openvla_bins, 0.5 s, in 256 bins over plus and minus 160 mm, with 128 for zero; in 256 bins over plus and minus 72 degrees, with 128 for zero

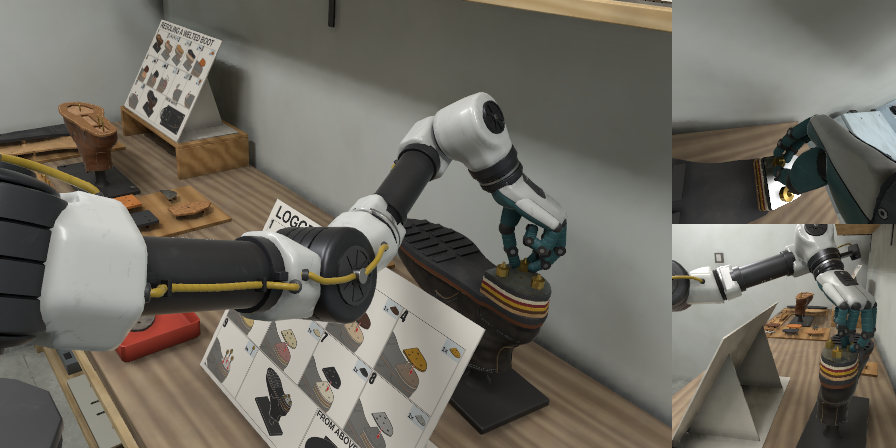R 272 52 876, -4 89 45, 99 10 -10, 9, tips 13 34 124, 24 57 125, 6 58 124, -10 41 57, -22 41 51. Base. Camera 658, 4 -90 -44

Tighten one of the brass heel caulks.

128 128 128 129 115 122 0 127 124 130 128 130 128 128 130 129 127 129 127 128 128 128 128 128 128
